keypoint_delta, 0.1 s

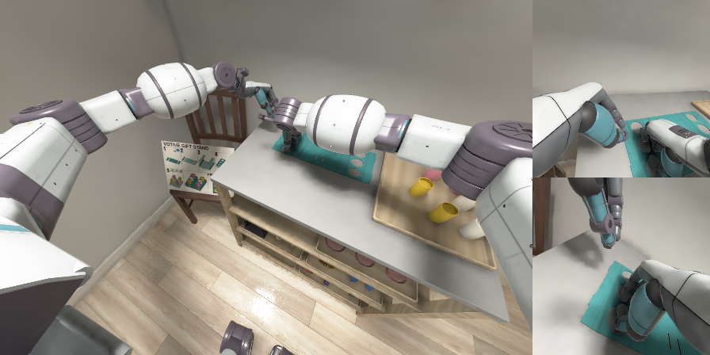R 109 537 602, 0 100 0, 50 0 87, 0, tips 24 43 133, 27 71 135, 8 54 93. L 38 427 679, 56 77 -31, -48 -1 -88, 0, tips 22 -45 154, 24 -71 155, 8 -55 93. Base. Head 22 52. Camera 1376, 0 79 61, 100 0 0

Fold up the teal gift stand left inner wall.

R500502500500501498500501498t500502500i500497501m500500500 L499502501500499499500499499t500500500i500500500m499500500 B500500500 E499500
